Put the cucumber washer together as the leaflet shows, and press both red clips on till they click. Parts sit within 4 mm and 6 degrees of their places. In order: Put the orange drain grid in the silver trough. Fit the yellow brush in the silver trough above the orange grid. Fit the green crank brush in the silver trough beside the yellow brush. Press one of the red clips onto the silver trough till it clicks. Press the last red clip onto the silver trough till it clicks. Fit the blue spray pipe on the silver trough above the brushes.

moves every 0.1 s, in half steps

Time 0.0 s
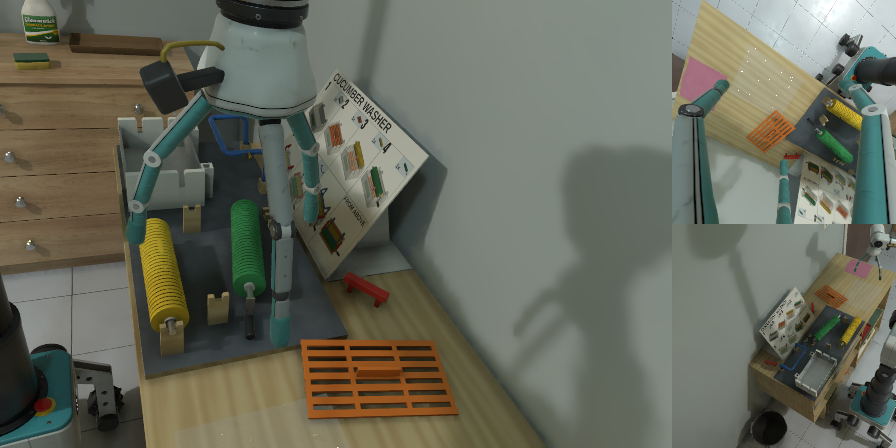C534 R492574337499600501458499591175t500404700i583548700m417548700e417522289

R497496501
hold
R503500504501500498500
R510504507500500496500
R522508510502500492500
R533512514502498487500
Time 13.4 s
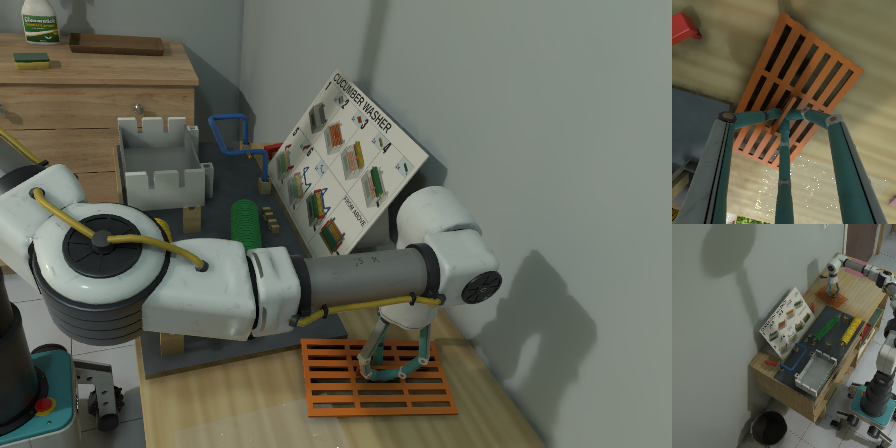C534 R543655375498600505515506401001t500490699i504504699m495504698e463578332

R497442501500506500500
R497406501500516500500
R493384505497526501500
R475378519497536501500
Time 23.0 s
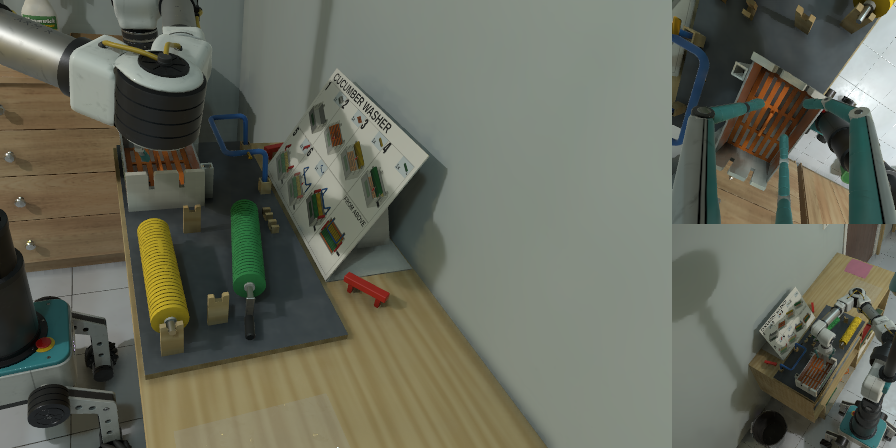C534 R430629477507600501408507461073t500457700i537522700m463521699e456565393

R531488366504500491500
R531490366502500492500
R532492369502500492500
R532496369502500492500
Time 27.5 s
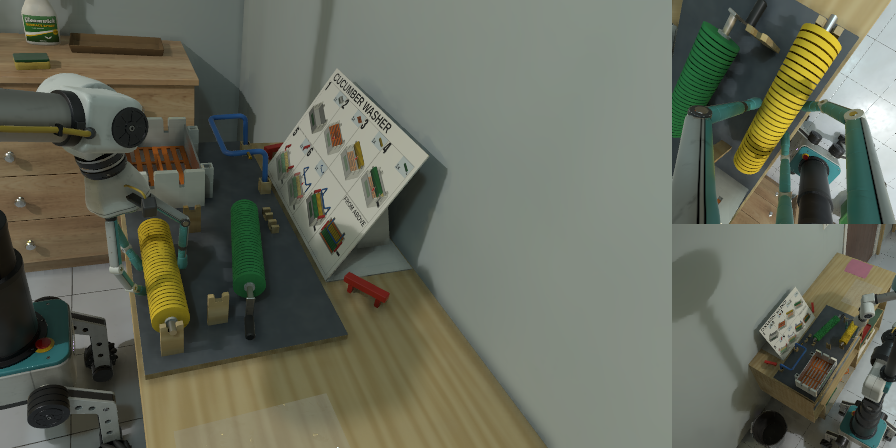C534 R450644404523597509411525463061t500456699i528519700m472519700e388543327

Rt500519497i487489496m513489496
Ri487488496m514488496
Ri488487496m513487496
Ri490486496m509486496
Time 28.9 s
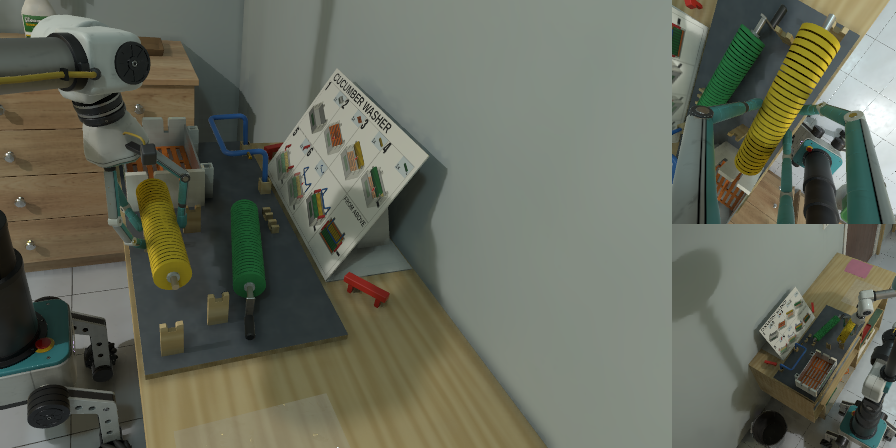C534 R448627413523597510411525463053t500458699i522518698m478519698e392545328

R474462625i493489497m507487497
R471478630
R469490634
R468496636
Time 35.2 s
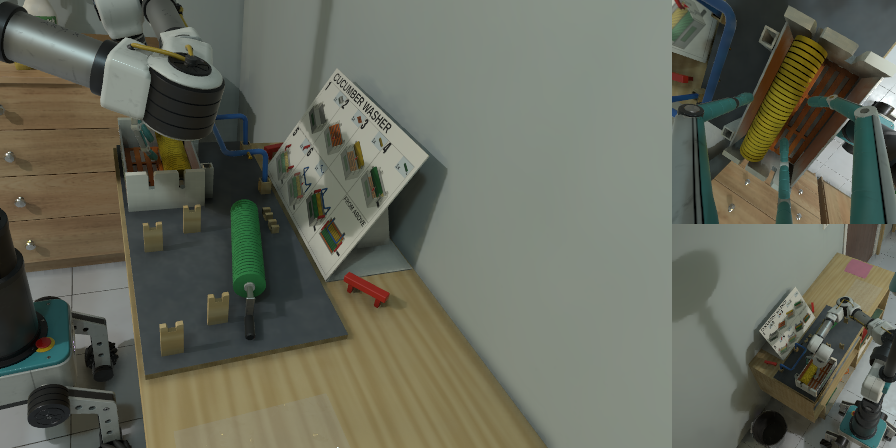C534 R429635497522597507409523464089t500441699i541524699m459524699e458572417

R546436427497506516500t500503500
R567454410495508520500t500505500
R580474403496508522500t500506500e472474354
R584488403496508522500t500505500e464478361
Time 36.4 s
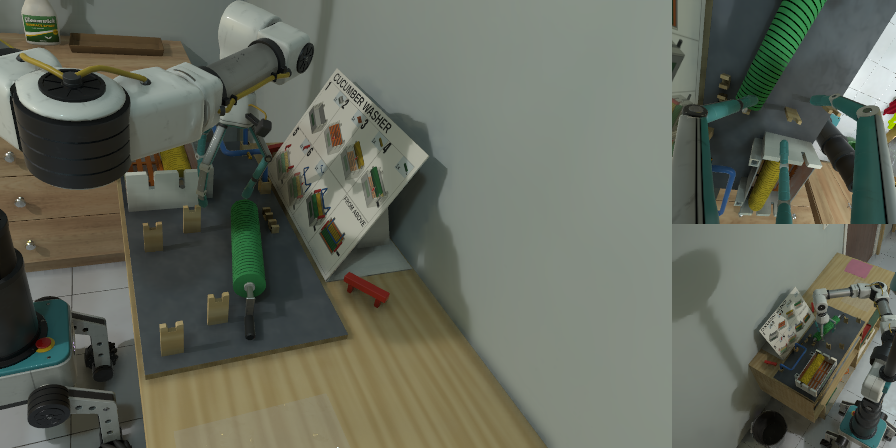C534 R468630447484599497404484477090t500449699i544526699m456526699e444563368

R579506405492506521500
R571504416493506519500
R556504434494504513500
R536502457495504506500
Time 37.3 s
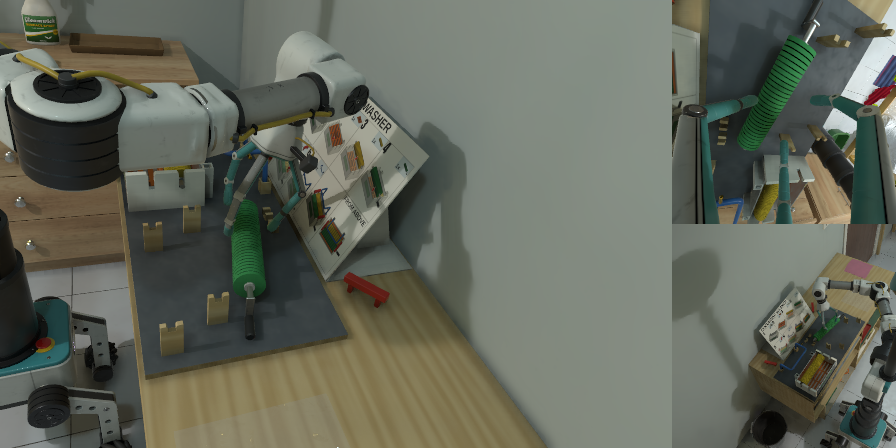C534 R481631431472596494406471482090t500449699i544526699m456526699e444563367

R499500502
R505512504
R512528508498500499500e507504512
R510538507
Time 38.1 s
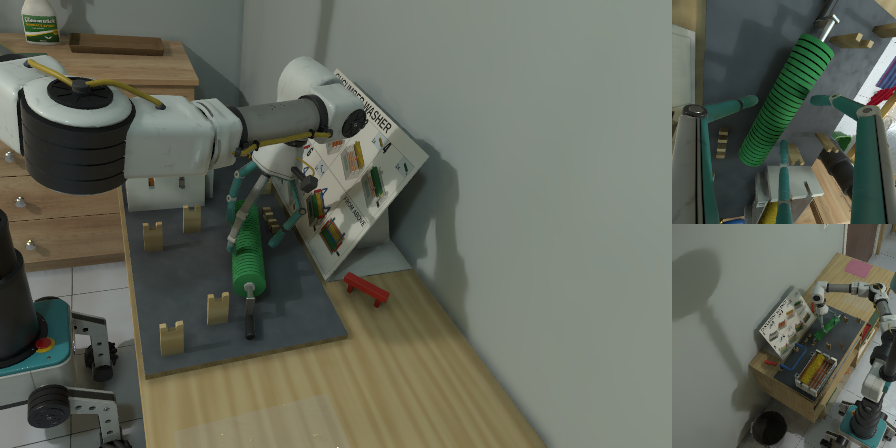C534 R482641432472596493406471482090t500449699i544526699m456526699e444565369

R485534499
R489520499
hold
hold
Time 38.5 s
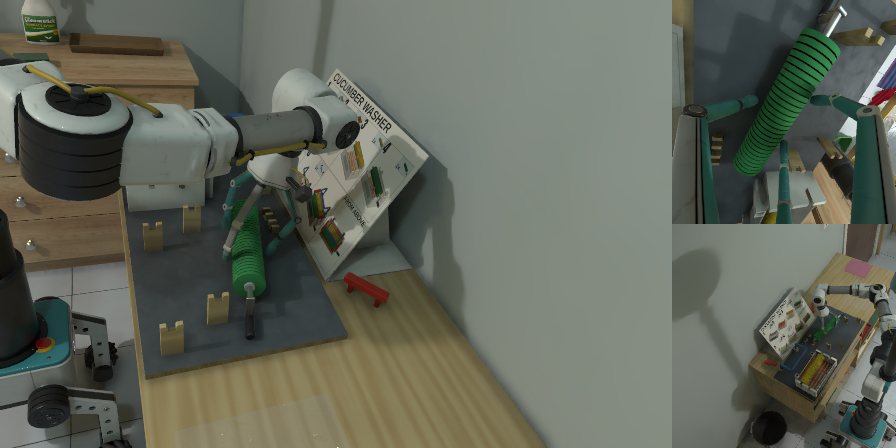C534 R481645431472596493406471482090t500449699i544526699m456526699e444567368

Rt500503500i498498500m502498500
Rt500509500i493495500m507496500
R497498501t500512500i490494500m510494500
Rt500512500i489494500m511494500
Rt500512500i490494500m510494500
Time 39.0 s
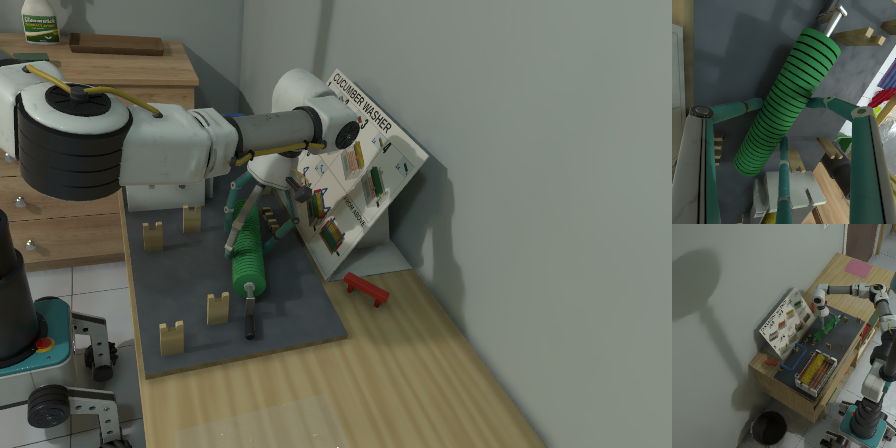C534 R481645431472596493406472482072t500458699i537522699m463522699e444567368

Rt500499500i490494500m510494500
Ri490493500m510493500
Ri490492500m510492500
Rt500509499i500497499m500497499
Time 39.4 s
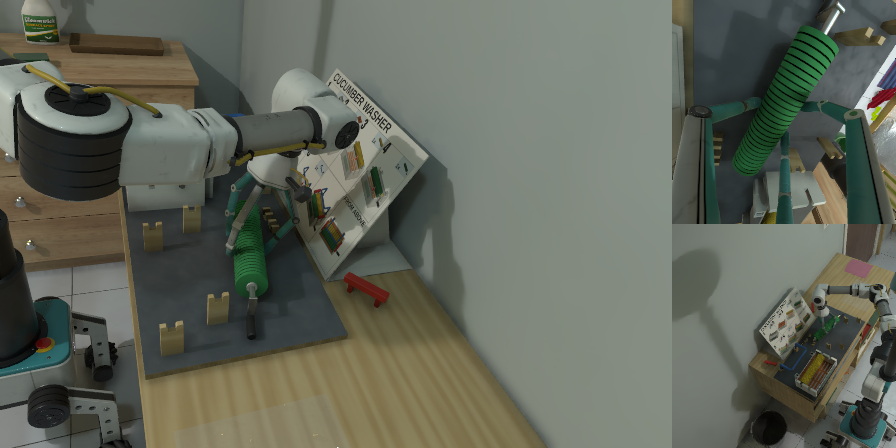C534 R481645431472596493406472482060t500455700i526517700m473518700e444567368

Rt500518497i496495497m505494497
Rt500525495i489490495m512489495
Ri487487495m514486495
Rt500520496i488485496m512484495
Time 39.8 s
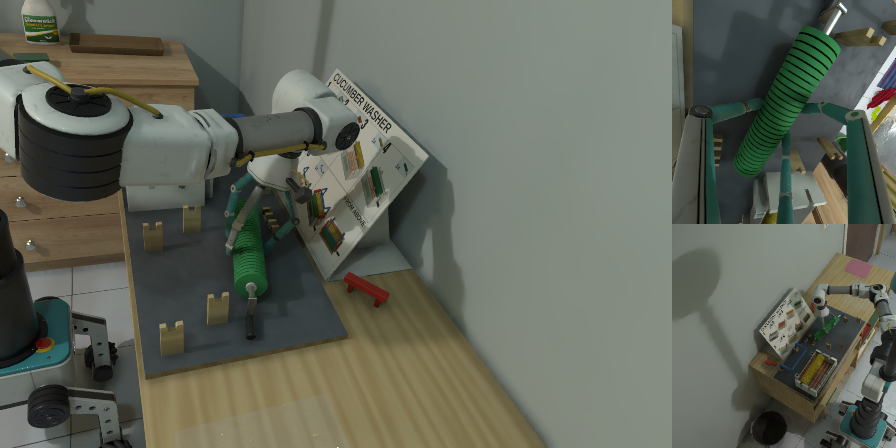C534 R481646431472596493406471482057t500459699i525519698m475519699e444567368

Rt500519497
Ri490485496m510484496
hold
Ri492484497m509484497
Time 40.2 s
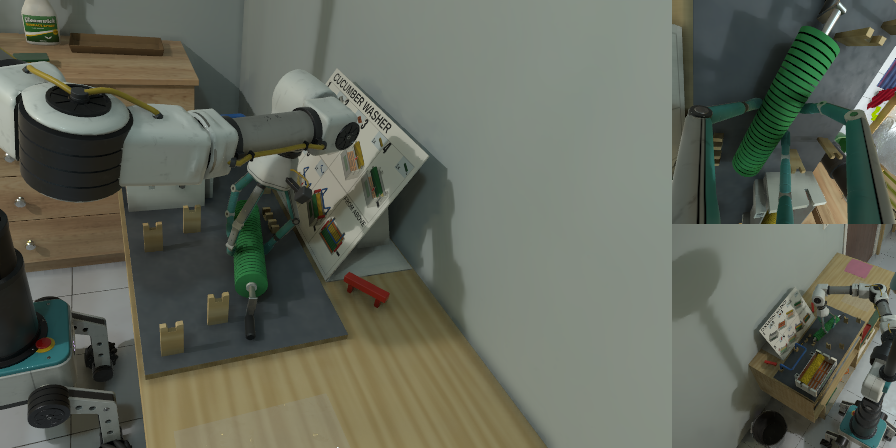C534 R481646431472596493406471482056t500457699i525517698m475517698e444567368

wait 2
R498494504i492485496m508484496
hold
Ri493485497m507483497
R497494501
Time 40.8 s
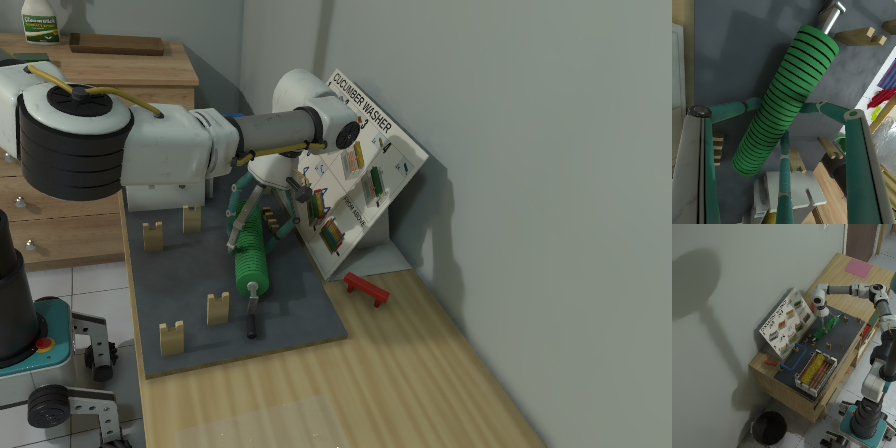C534 R481645432472596493406471482056t500456699i524516698m475517698e444567368

Ri495485497m506484496
hold
hold
R497470501
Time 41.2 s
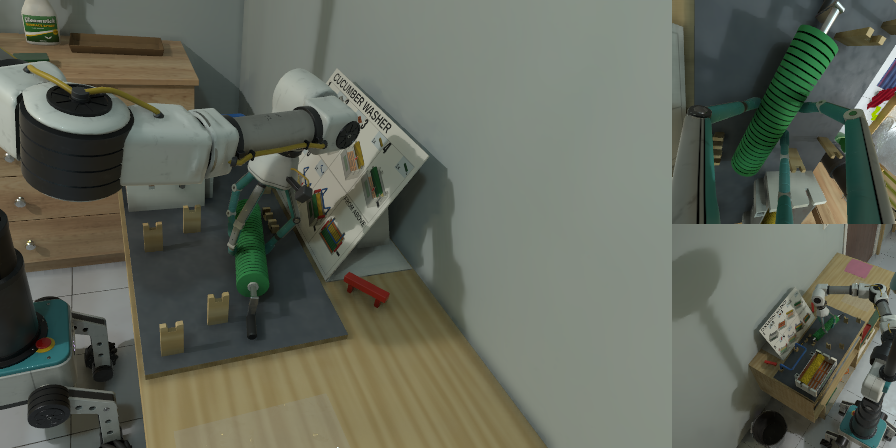C534 R481645432472596493406471482056t500456699i525516698m475516698e444567368

R494444504i496485497m505484497
R482416514502498496500
R466406528501498494500
R444406547503496490500
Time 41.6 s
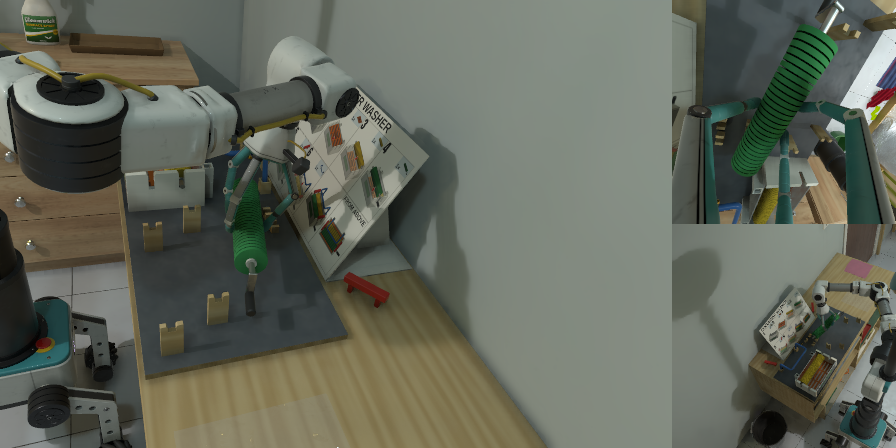C534 R478632434475597494405474481056t500455699i525515698m475515698e444564367

R427416565504494487500
R409438579505492485500
R400460588507490486500
R396480592507490486500
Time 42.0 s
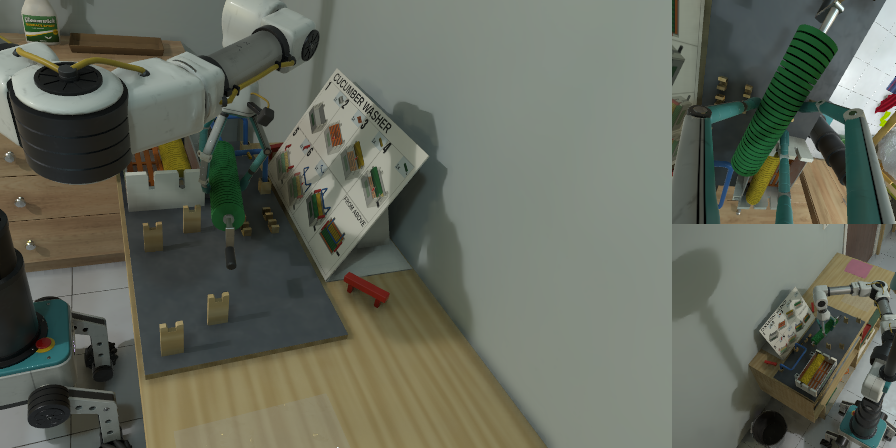C534 R466623446483598495404482477056t500455699i525515698m475515698e444561367

R395492594506492487500e520502532
R395498594504492487500
R395498594505492485500
R394498596505492485500
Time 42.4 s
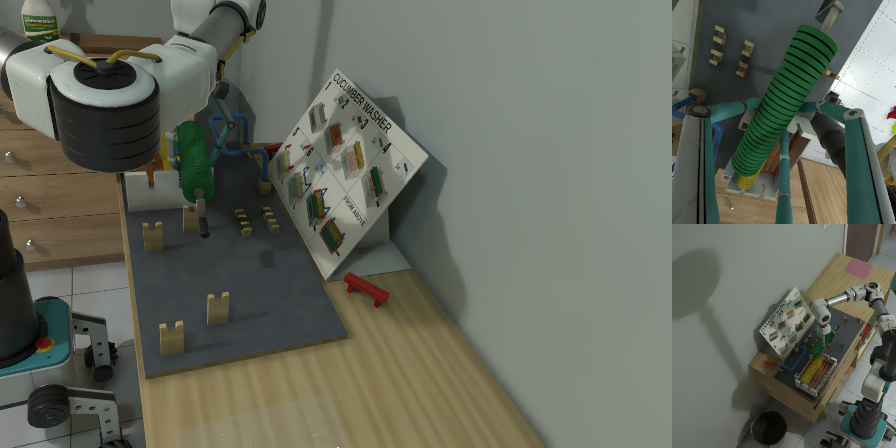C534 R447623464493600498405493471056t500455699i525515698m475516698e449562376

R393498598507492486500
R392500597504492487500
R393502595505492485500
R394504591505492485500
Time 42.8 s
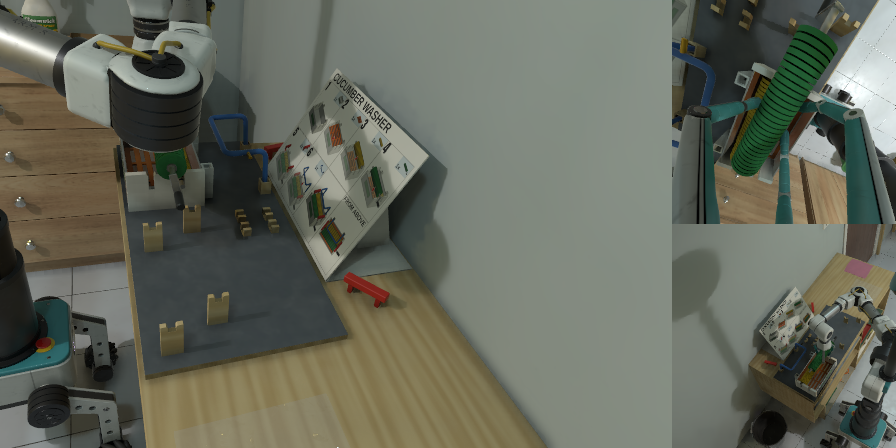C534 R430624480502600501406502466056t500455699i525515698m475516698e456565395

R400506588504492487500e524506627
R416506573505492489500e516488610
R437506557503494493500e510474585
R463504531503496495500e505476545
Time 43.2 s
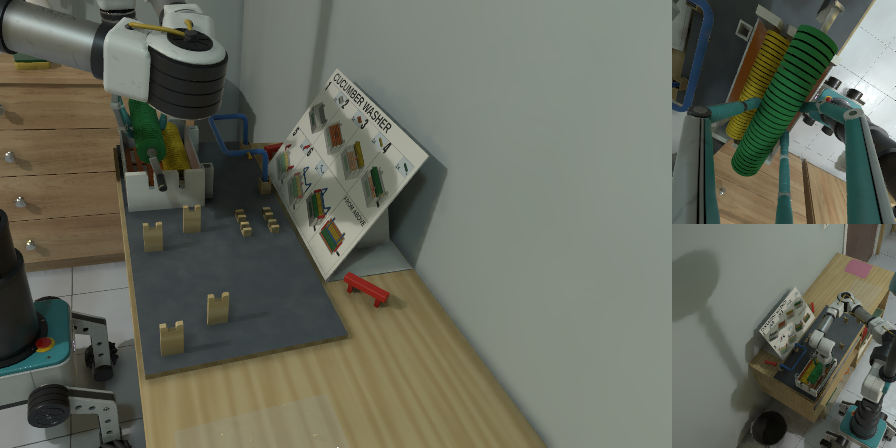C534 R417626492508600503408509462056t500455699i525515698m475516698e460564416

R482500514
hold
hold
hold
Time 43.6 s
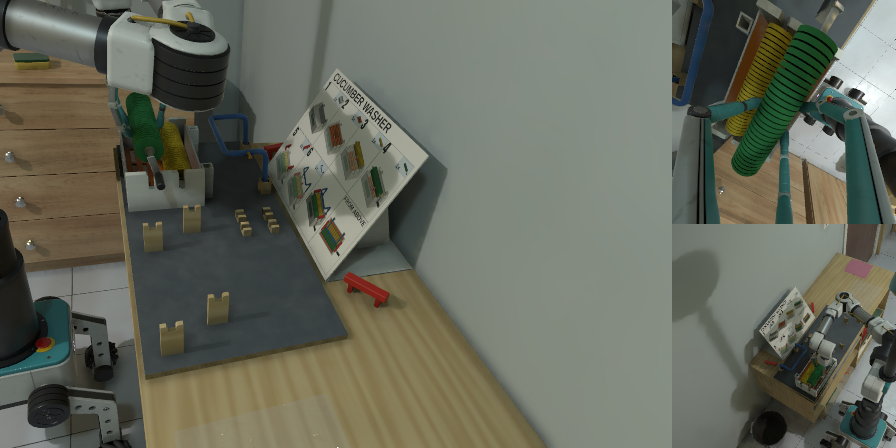C534 R416626493509600503408510462056t500455699i525515698m475516698e460562419

hold
hold
hold
R496498500
hold
hold
R497498501
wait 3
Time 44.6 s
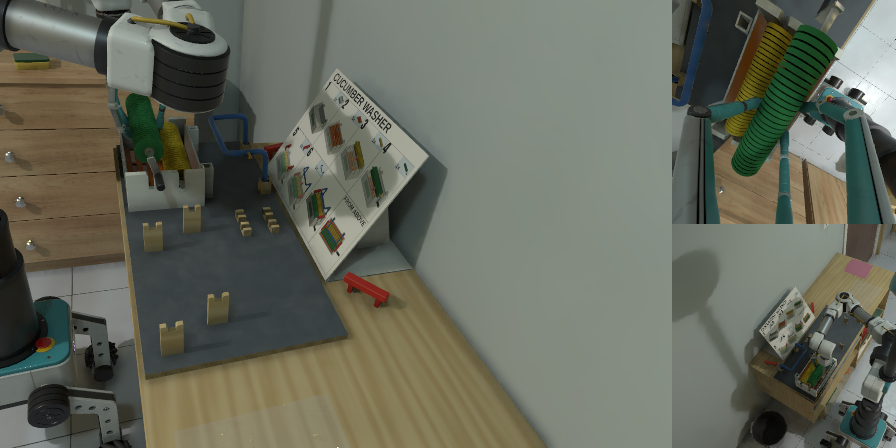C534 R416626493509600503408510462056t500455699i525515698m475516698e460562419

R496510503498502499500
R497522505
R496532503
R497534501
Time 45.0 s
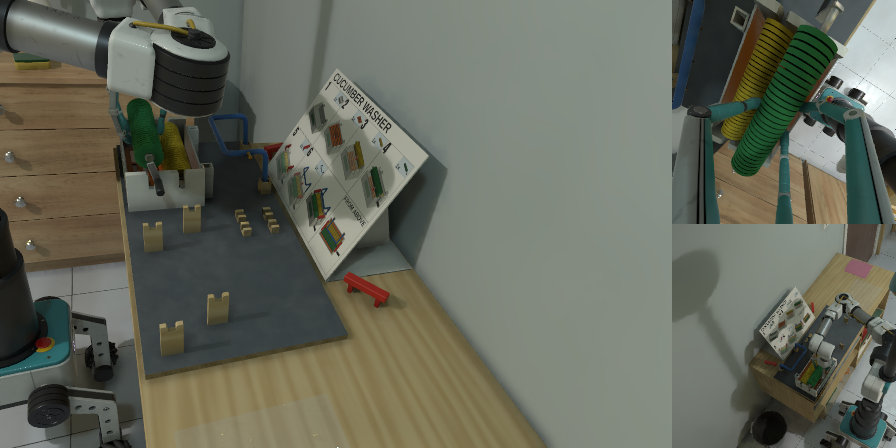C534 R416630493509600503408509462056t500455699i525515698m475516698e460564419

R498536499
R498536499
R497534501
R496530500
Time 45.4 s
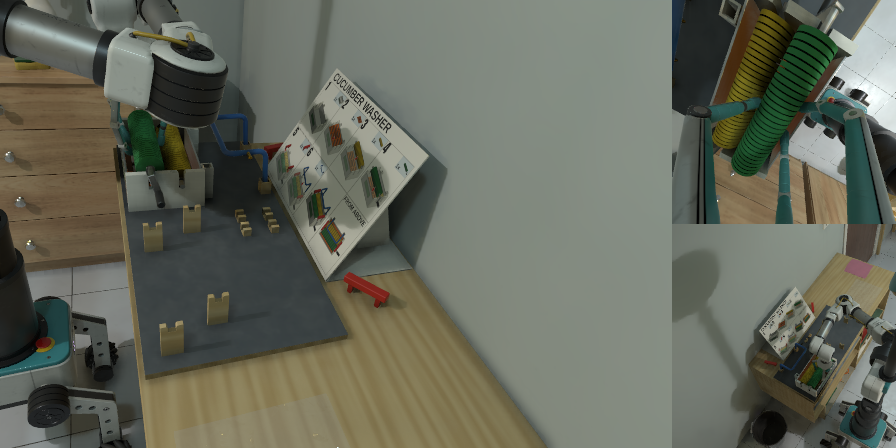C534 R416637493509600502408509462056t500455699i525515698m475516698e459568418

R495520502
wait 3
R497498501t500517497i495491498m505491498
Rt500506499i499496499m501496499
Rt500499500i501500500m499500500
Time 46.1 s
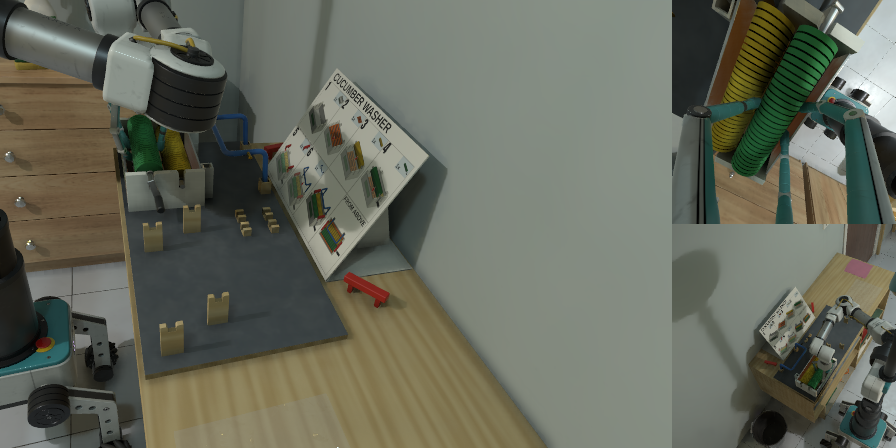C534 R416640493509600503408509462056t500455699i525516698m475516698e459570418

Rt500499500i502500500m498500500
Rt500499500i502501500m498501500
Rt500498500i503500500m497500500
Rt500494500i510505500m490505500
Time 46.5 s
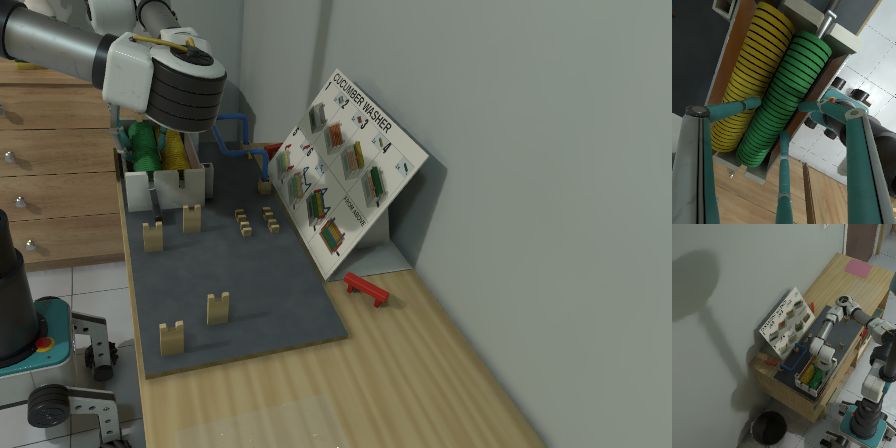C534 R416639493509600503408510462061t500453699i527517698m473517698e459570418

Rt500496500i512506501m489506501
Rt500495500m490505501
Rt500495500i507506501m493505501
Rt500494501i506506501m494505501
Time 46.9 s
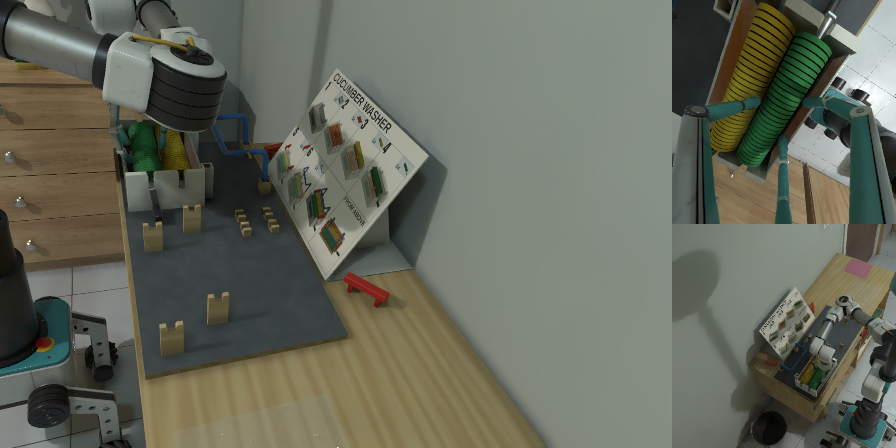C534 R416639493509600503408510463074t500453699i536519699m463519699e459570418

Rt500493501i506507501m494506501
Rt500492501i506507501
Rt500491500i506508500m495507500
R497498501t500490500i506509500
R496476500i507509500m495508500
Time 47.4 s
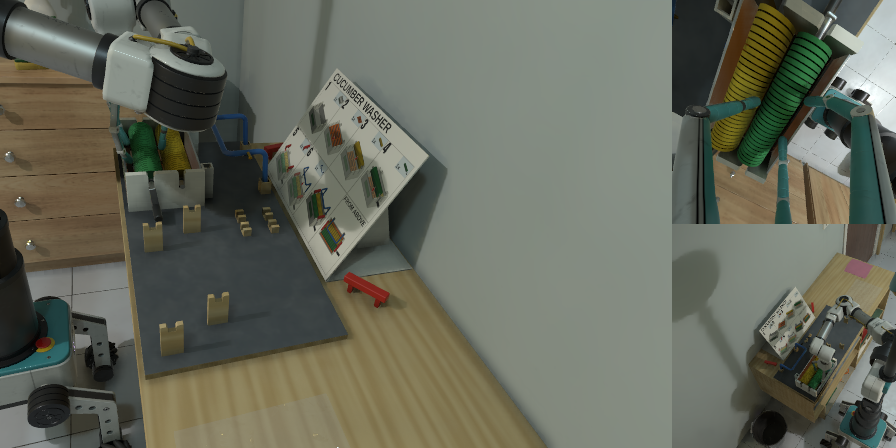C534 R416639493510600503408510463076t500453699i538519699m461520699e459569418

R497452501497496501500t500499500i499504500m502503500
R512440512497484501500t500509500i491498500m509497500
R534442527496472500500t500512500i490494500
R553448541495462502500t500511500i490493500m510493500
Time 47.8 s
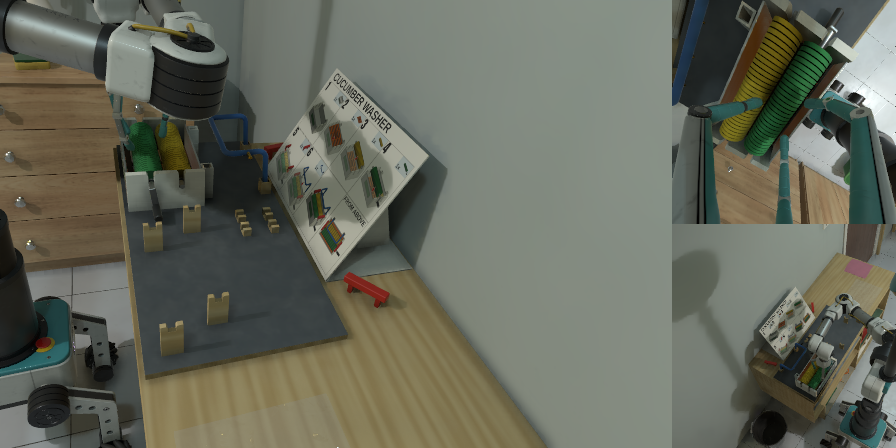C534 R418631495509600502411509456067t500458699i534520700m466520699e460565419

R563454548495456502500t500511500i490493500m510494500
R567458550495452502500t500512500i491494500m509495500
R569460551496452500500t500510500i496497500m504497500
R571458552496452500500i498499500m502499500
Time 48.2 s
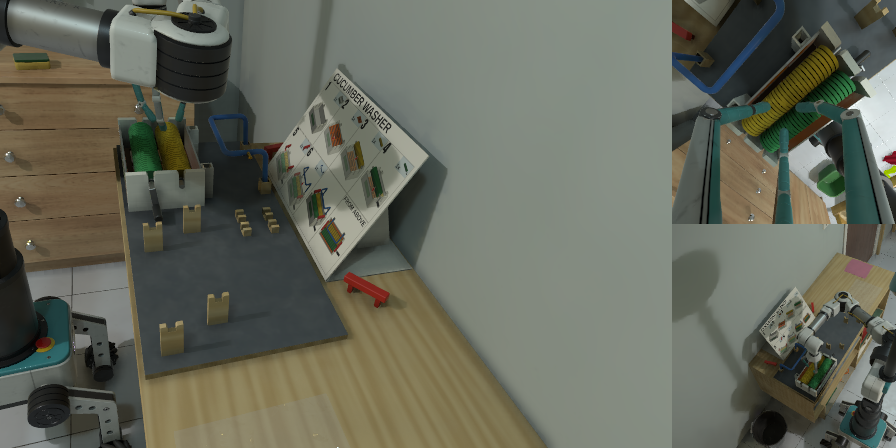C534 R430624503507600501426506433043t500471700i524514700m476514699e460559422

R572458554497454501500t500503499i495497499m504498499
R572458554497452501500t500507498i489494497m511494497
R572462554497452501500t500501500i500501500m501500500
R572464552497452501500t500499501i504502501m497502501
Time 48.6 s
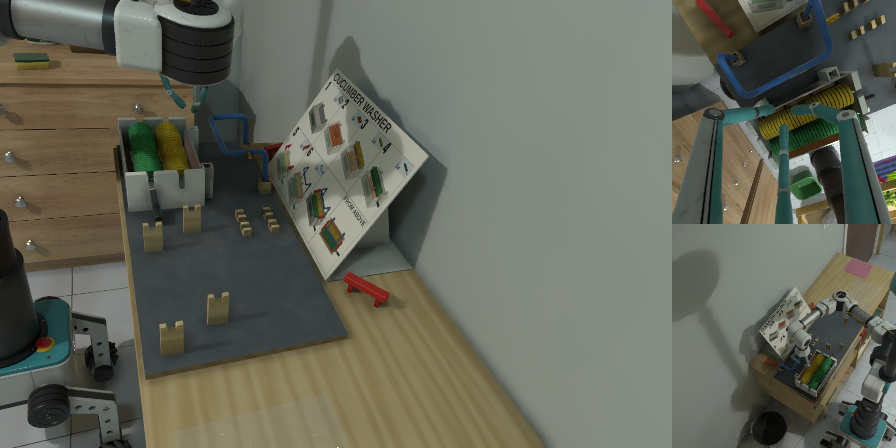C534 R442617512506600501448504415028t500477698i516510698m483510698e460555426

R571468552497454501500
R572474552498452499500
R573478555498452499500
R575486556498452499500
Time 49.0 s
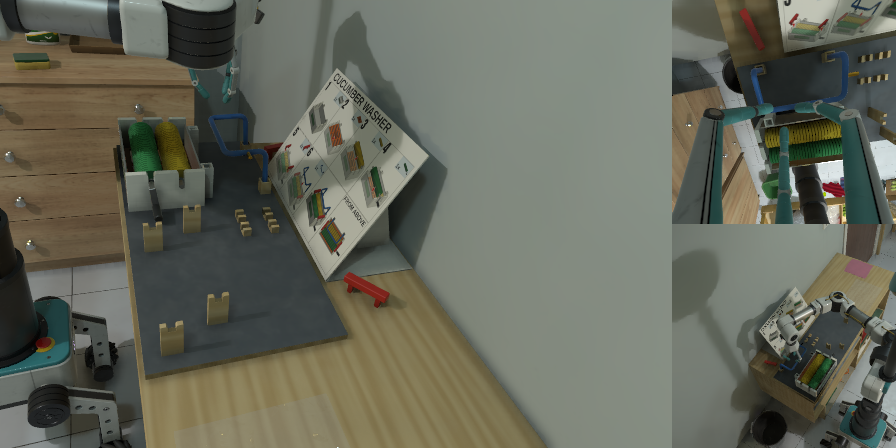C534 R455612521505600500473501404039t500474700i522513699m478513699e460551433

R574494558497452501500
R572506554498452499500
R569516551500452500500
R563530545500454500500
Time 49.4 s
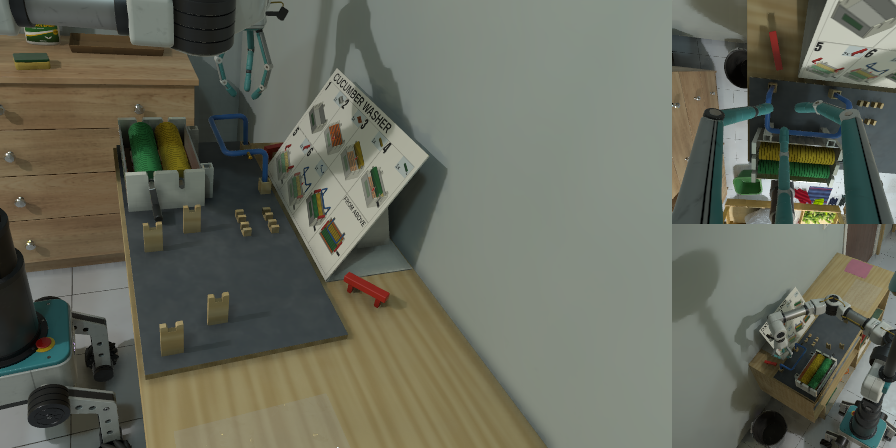C534 R468613531503600500501500400039t500474700i523513699m478513699e458550442

R558544541500454500500
R553558538498452499500
R549568537500452500500
R546572538500452500500
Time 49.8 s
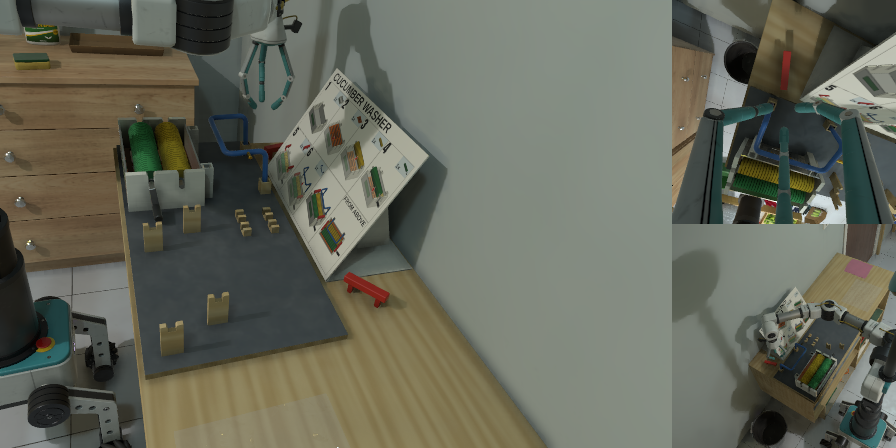C534 R478622538502600500529499404039t500474700i523513699m478513699e455554451

R546570538500452500500
R544566537500454500500
R540562532500456500500
R534552525500464500500
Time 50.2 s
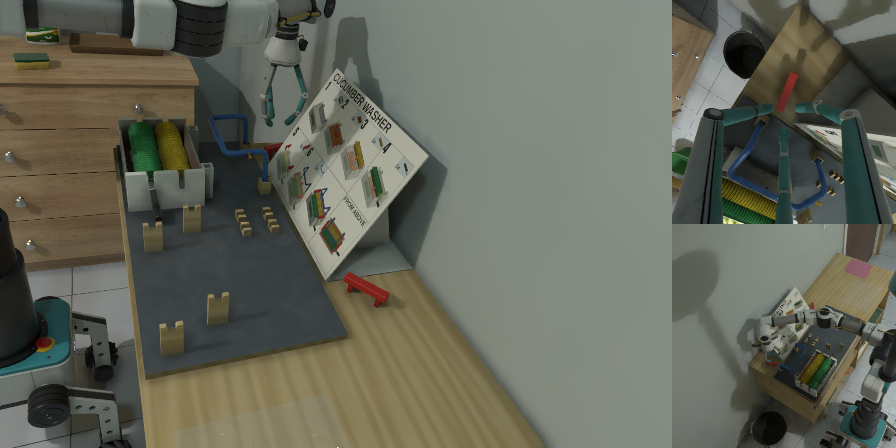C534 R486634544501600500554499416039t500474700i523513699m478513699e451558461

R525540517500472500500
R515522510
R505510504501492498500
hold
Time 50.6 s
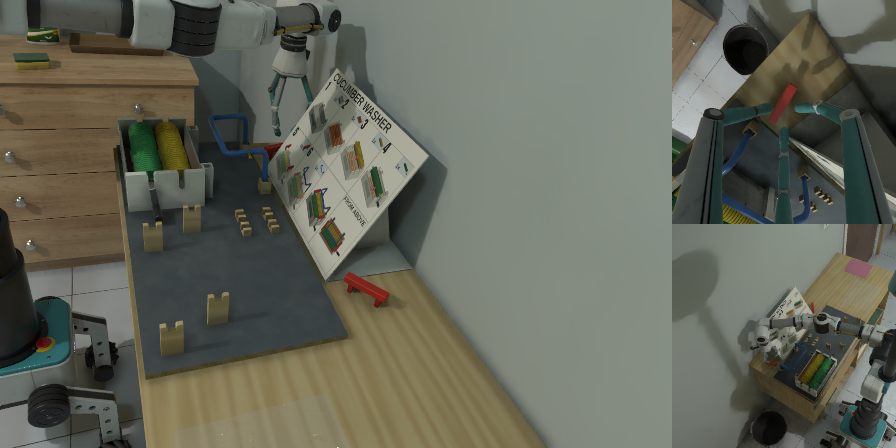C534 R490640546500600500564500423039t500474700i523513699m478513699e448561467

hold
hold
R496516498
R495536497
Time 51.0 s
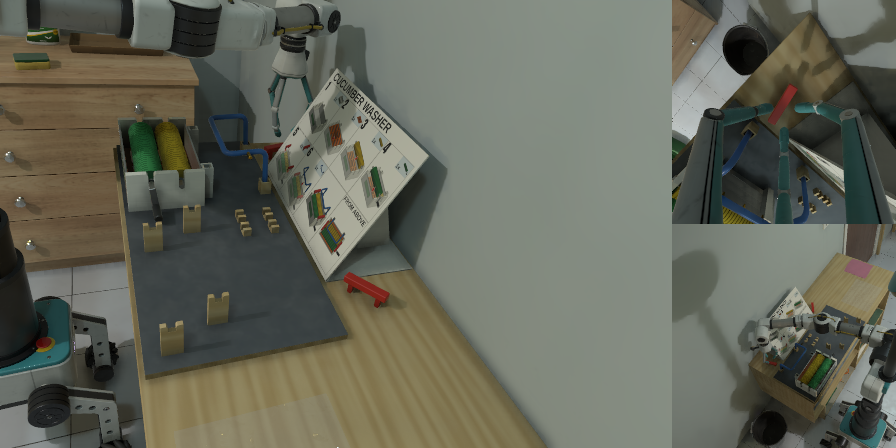C534 R490640546501600500564499423039t500474700i523513699m478513699e448561467

R495552497499502497500
R495552497
R496544500
R496538500500500500500
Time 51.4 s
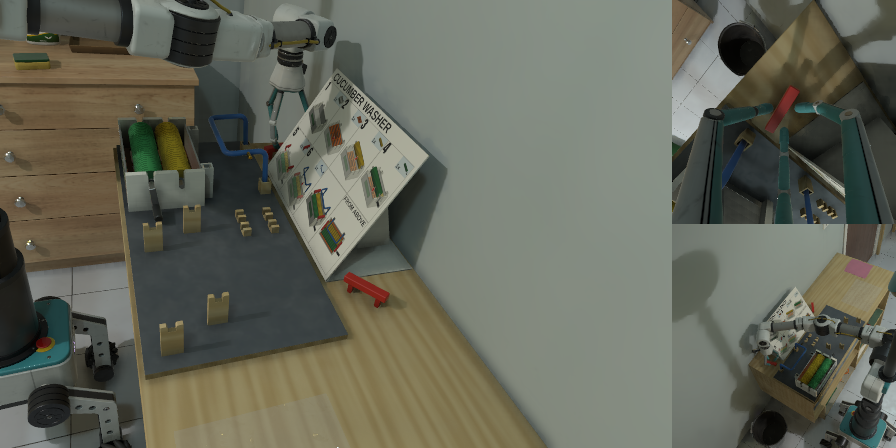C534 R490649546502600499564498423039t500474700i523513699m478513699e447565467

R497524501
hold
hold
R496498498t500503500i498499500m502499500
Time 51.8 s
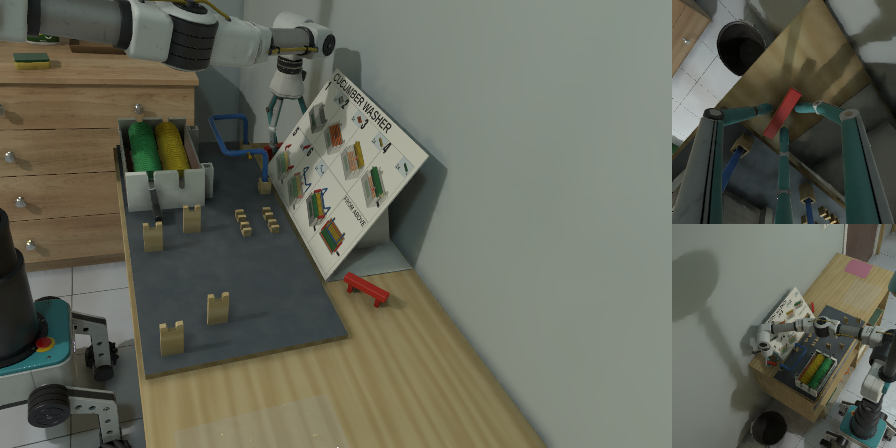C534 R490653546501600499564499423039t500474700i523513699m478513699e446567468

Rt500508500i493496500m507496500
Rt500512500i490494500m510494500
Rt500512500i490494500m510494500
Rt500501499i499499499m501499499
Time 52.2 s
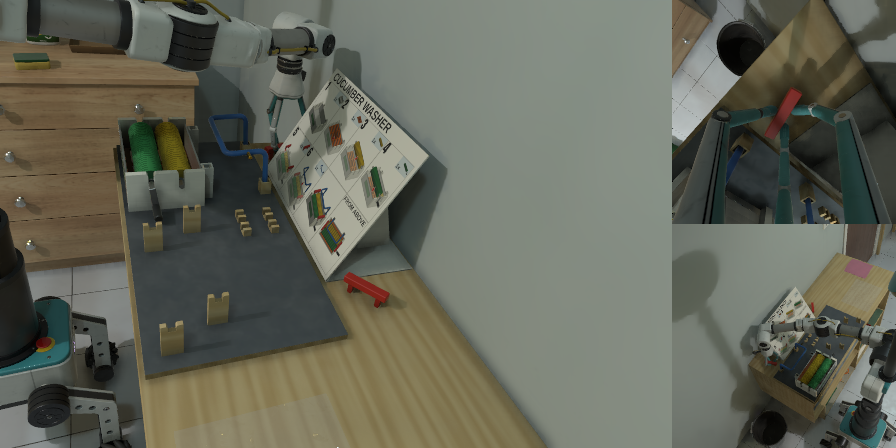C534 R490653546501600499564499423023t500482701i515509700m485510700e446567468

Rt500507497i493495497m506494497
Rt500513494i486490493m513490493
Rt500517493i482487492m517488492
Rt500517494i487488494m513489494
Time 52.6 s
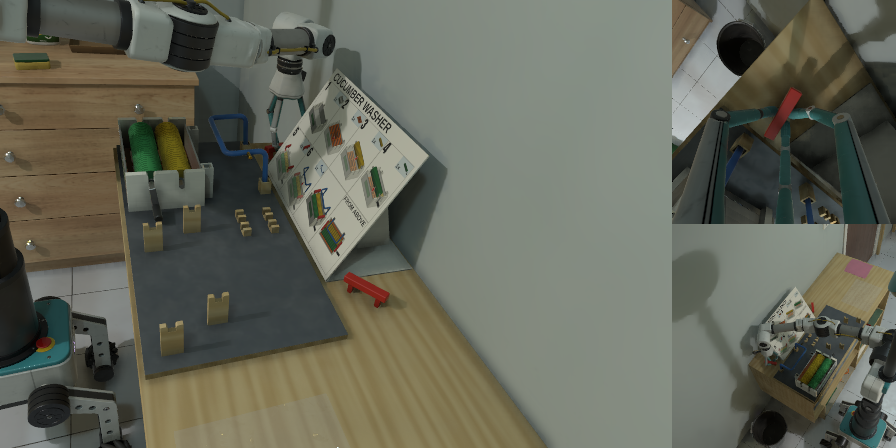C534 R490653546501600499564499423013t500483699i507508697m493508696e446567468

Rt500519494i493487496m507488497
Rt500517495i489489495m510489496
hold
hold
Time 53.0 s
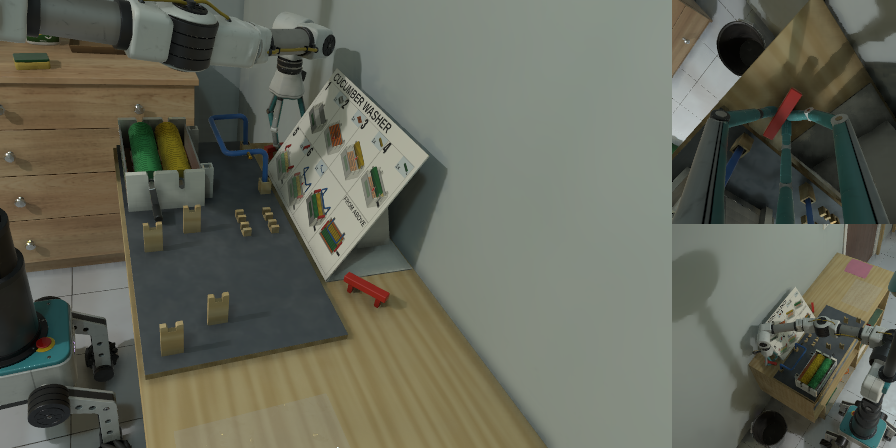C534 R490653546501600499564499423011t500483699i505508696m494508696e446567468

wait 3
R496496500
hold
Ri491488495m510489495
hold
hold
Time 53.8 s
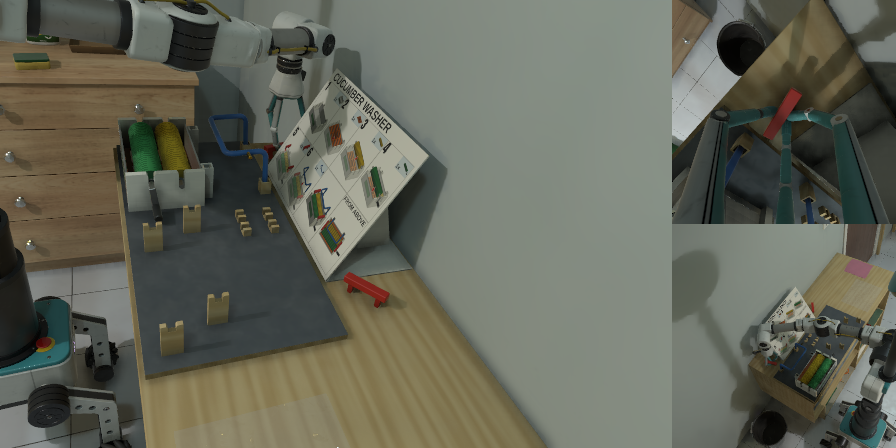C534 R490653546501600499564499423011t500483699i505508696m495508696e446567468

R495474497
R492446498
R481412498500504500500
R467392495502506501500
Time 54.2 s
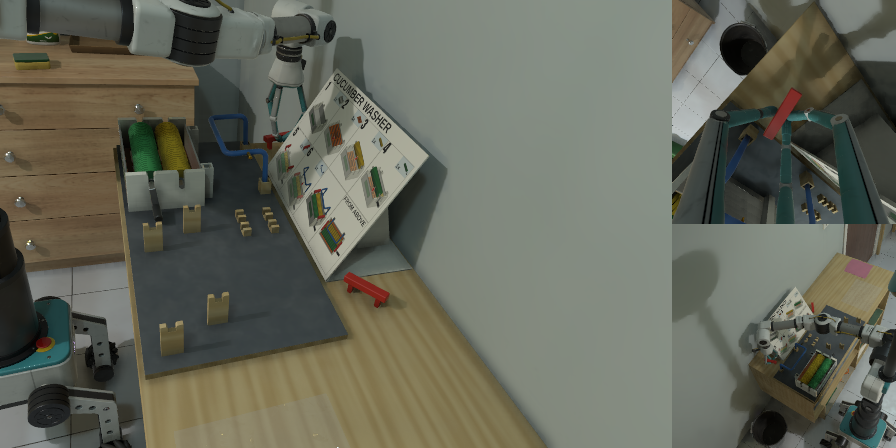C534 R488643545501600500563499422011t500483699i505508696m495508696e448564465

R458378491501510503500
R451372486501510503500
R438380481500512504500
R423398476500512504500
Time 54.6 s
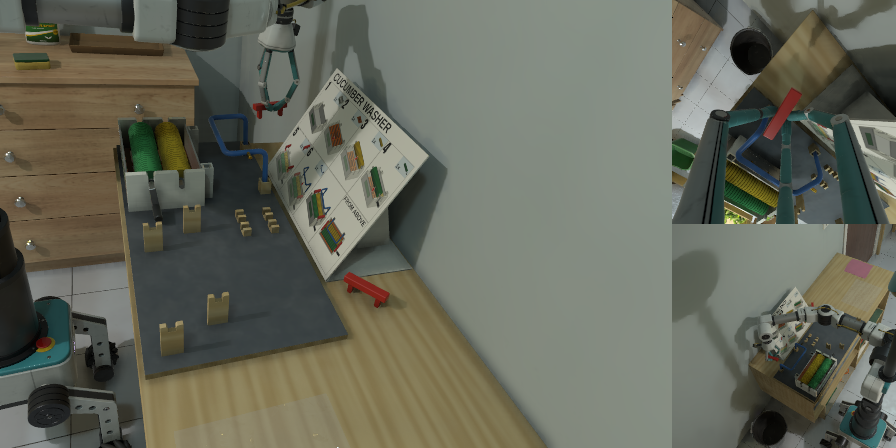C534 R479623543500600501558500418011t500483699i505508696m495508696e453554458

R403426471500512504500
R387450468501512503500
R372478466500512504500
R366494465502512505500
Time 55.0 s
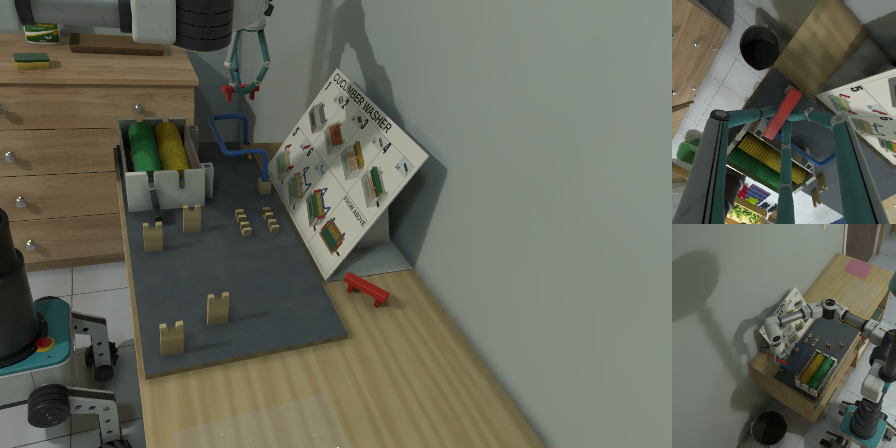C534 R460615537499600502552502415011t500483699i505508696m495508696e456551448

R365508467500512504500i492487495m510488494
R366518469500512504500
R368526470500512504500
R371532469500512504500i489490494m510490495
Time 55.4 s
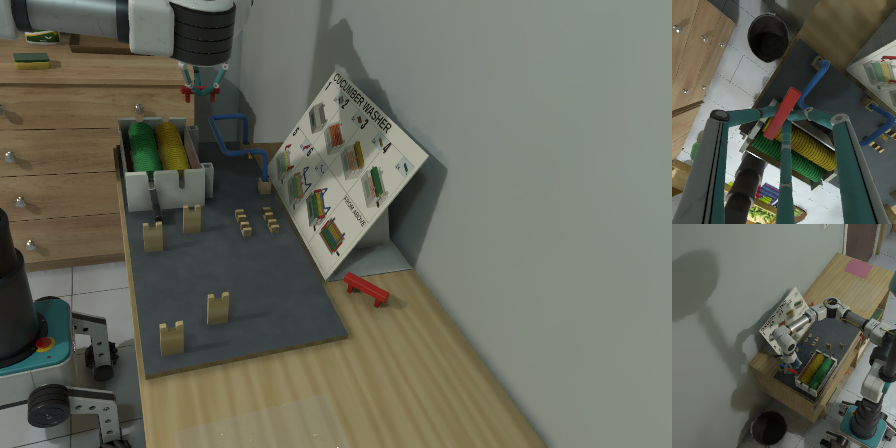C534 R438618532498600503546504411011t500482699i506507696m495508696e458555443

R376536467500510504500
R381536470500510504500
R401530475500508504500
R423522481500506504500
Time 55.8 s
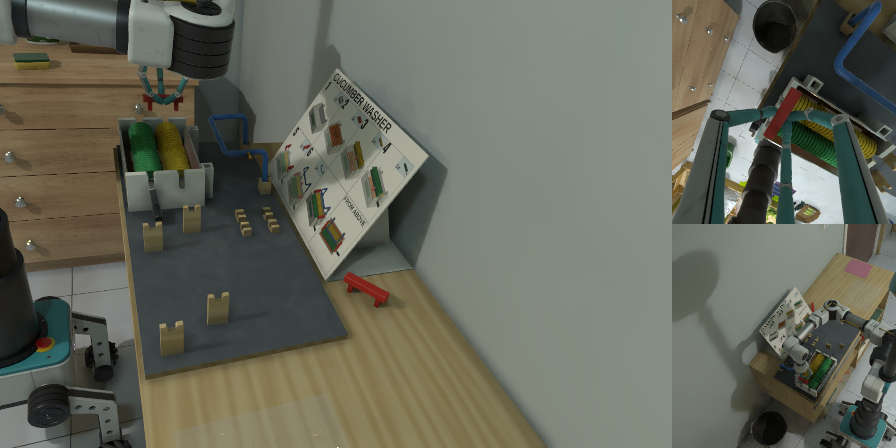C534 R419624526496600504540505409011t500483699i505508696m495508696e457560443

R454512489
R476506495
hold
hold
hold
